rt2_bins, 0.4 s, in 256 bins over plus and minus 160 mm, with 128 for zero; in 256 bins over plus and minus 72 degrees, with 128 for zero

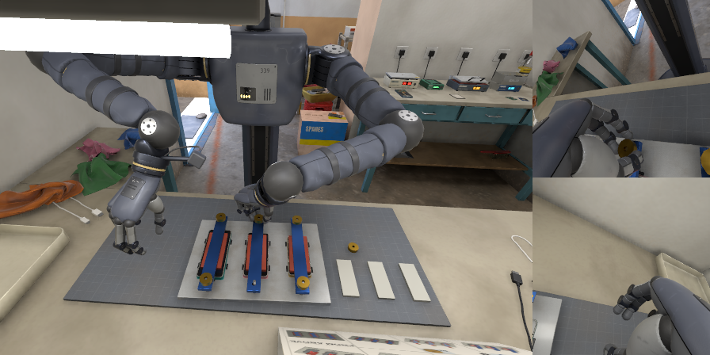R 574 -189 123, 0 0 -100, 92 -40 0, 38, tips 15 20 124, 23 73 125, 7 73 125, -10 40 66, -22 39 60. L 444 27 62, 0 -1 -100, 80 60 -1, 14, tips 28 -33 123, 27 -66 126, 3 -57 123, -10 -43 56, -22 -42 51. Base. Camera 899 58 533, -80 -2 -60, -4 100 2

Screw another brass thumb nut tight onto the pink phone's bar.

0 128 128 128 128 128 128 154 128 128 128 128 128 128 128 128 128 128 128 128 128 128 128 129 129 129 129 127 199 148 120 139 130 126 123 127 129 114 129 128 130 133 128 129 132 128 128 128
